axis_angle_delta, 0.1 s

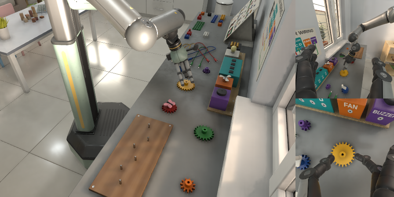R 510 -184 91, 43 -3 -90, -4 -100 1, 47, tips 0 -33 145, 23 101 131, 0 31 146, -23 101 131. L 483 122 412, 3 -100 -7, -99 -2 -12, 126, tips 0 76 145, 23 -74 147, 0 -74 147, -23 -74 147. Camera 349 -1119 714, -3 76 -65, 100 4 0

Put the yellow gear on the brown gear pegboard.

right position: 0.0 0.2 -1.7; rotation: -0.74 -0.54 0.41 1.0; gripper: 4.7; thumb: 0.0 0.0 -0.1; index: 0.0 0.2 -0.2; middle: 0.0 0.0 0.0; ring: 0.0 0.2 -0.2
left position: 0.0 -0.1 0.0; rotation: 0.36 -0.91 -0.21 0.1
